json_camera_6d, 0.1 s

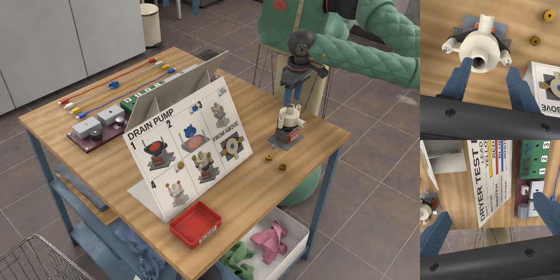R -93 -424 1220, 0 75 66, -82 -37 43, 110. L 280 -138 1313, -1 76 65, -69 47 -55, 48. Base. Camera 948, 0 -76 -65
{"right": {"position": [-0.093, -0.424, 1.220], "rotation": [-0.570, 0.540, -0.619, -0.821, -0.374, 0.431], "gripper": 0.110}, "left": {"position": [0.280, -0.138, 1.313], "rotation": [0.719, 0.457, -0.524, -0.695, 0.466, -0.548], "gripper": 0.048}, "base": [0.000, 0.000, 0.000]}

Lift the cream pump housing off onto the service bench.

{"right": {"position": [-0.094, -0.423, 1.220], "rotation": [-0.571, 0.541, -0.618, -0.821, -0.374, 0.430], "gripper": 0.110}, "left": {"position": [0.283, -0.134, 1.336], "rotation": [0.719, 0.460, -0.521, -0.695, 0.471, -0.544], "gripper": 0.048}, "base": [0.000, 0.000, 0.000]}
